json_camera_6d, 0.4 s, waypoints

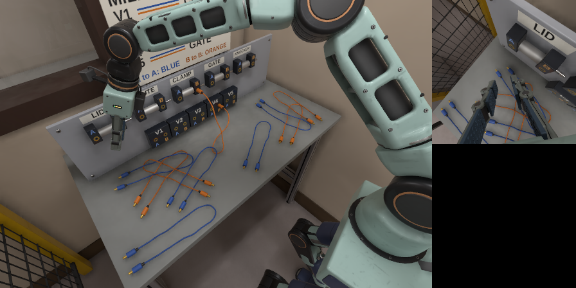R -274 -15 606, -36 66 65, -8 -72 69, 30. Camera 1420, -4 -69 -72
{"arm": {"position": [-0.274, -0.015, 0.606], "rotation": [-0.930, -0.198, -0.311, -0.077, -0.720, 0.690], "gripper": 0.030}}

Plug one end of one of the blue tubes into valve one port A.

{"arm": {"position": [-0.310, 0.069, 0.656], "rotation": [-0.869, -0.015, -0.495, -0.359, -0.669, 0.650], "gripper": 0.030}}
